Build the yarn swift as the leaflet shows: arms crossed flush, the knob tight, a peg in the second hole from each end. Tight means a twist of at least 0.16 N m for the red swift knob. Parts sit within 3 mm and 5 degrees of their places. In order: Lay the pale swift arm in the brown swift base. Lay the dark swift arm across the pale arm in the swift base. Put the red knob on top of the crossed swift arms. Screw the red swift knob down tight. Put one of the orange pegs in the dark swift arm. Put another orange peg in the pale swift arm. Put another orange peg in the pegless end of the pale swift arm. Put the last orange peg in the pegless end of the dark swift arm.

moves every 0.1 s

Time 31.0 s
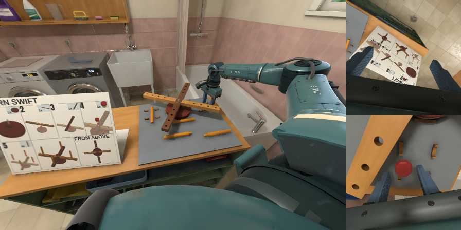C543 R553609389500600500453500588050e591536327 L413503274500600500413500451110e405474204 E471543

R500511500500507500500
R500518500
R500521500
R500515500
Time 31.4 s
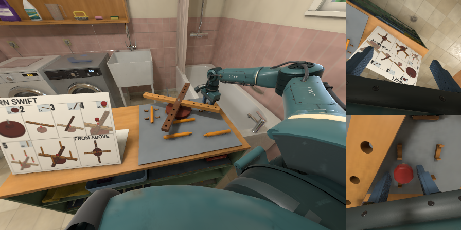C543 R553617389501600500458500591050e590538328 L413503274500600500413500451110e405474204 E471543

hold
hold
hold
R500500500500500500472
hold
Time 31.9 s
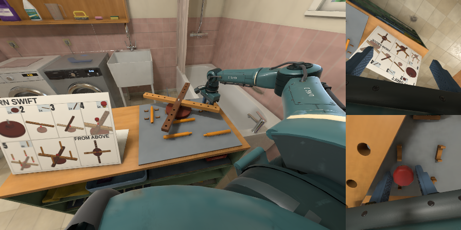C543 R553617389500600500457500590041e589539328 L413503274500600500413500451110e405474204 E471543

hold
hold
hold
hold
R500495500
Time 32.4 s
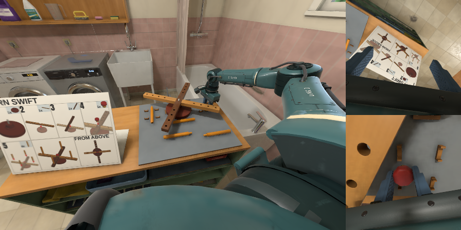C543 R553617389501600500457500590034e589539328 L413503274500600500413500451110e405474204 E471543

R500487500
R500481500
R500478499e503491498
R500482499e502492499
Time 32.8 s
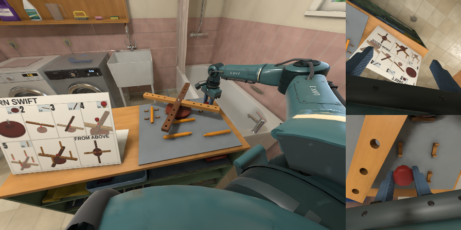C543 R553609389500600500457500590034e591537327 L413503274500600500413500451110e405474204 E471543

Re501495499
hold
hold
hold
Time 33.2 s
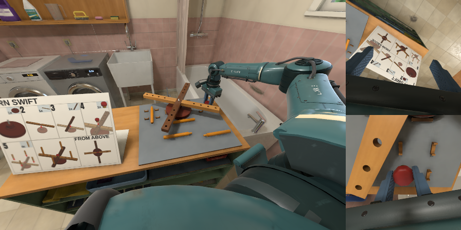C543 R553609389500600500457500590034e591535327 L413503274500600500413500451110e404474204 E471543

R499483500500498500500
R495468500500495500500
R485462500500489501500
R475468499499483500500
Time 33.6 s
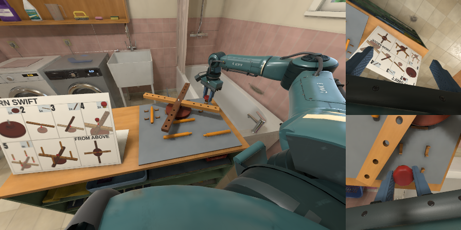C543 R549597389500600500448499585034e591533327 L413503274500600500413500451110e404474204 E471543

R465476500499480500500
R460484500500480500500
R458491500500480500500
R456494499500479500500
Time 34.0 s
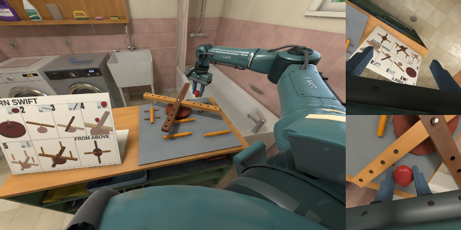C543 R535591389500600500428500569034e582530331 L413503274500600500413500451110e404474204 E471543

R456497500500480500500e470494512
R457498500500480500500
R460500500500480500500
R464503499500480501500
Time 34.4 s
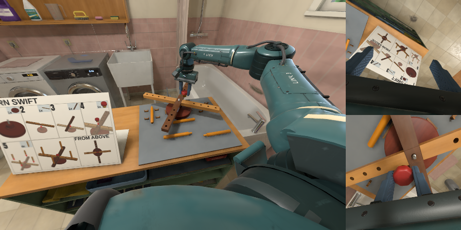C543 R516590389500600499409501542034e570528336 L413503274500600500413500451110e405474204 E471543

R475507500501484501500
R485508500501488500500
R494506500500493500500
R497502500
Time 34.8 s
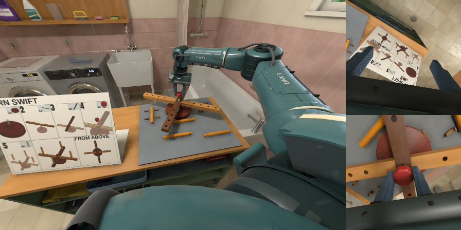C543 R510593389500600500404500527034e564530338 L413503274500600500413500451110e405474204 E471543

hold
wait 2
R500501500
R500503500
R500504500
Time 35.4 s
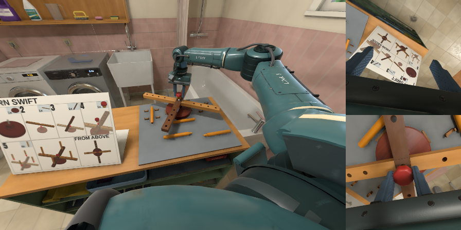C543 R510593389500600500404500528034e564530338 L413503274500600500413500451110e404474204 E471543

R500504500
R500505499
R500506499
R501506500
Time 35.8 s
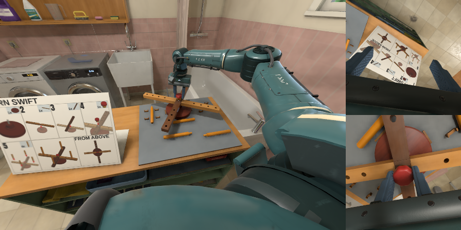C543 R510595389500600500404500528034e564531338 L413503274500600500413500451110e404474204 E471543

R500504500
R500500500
hold
hold
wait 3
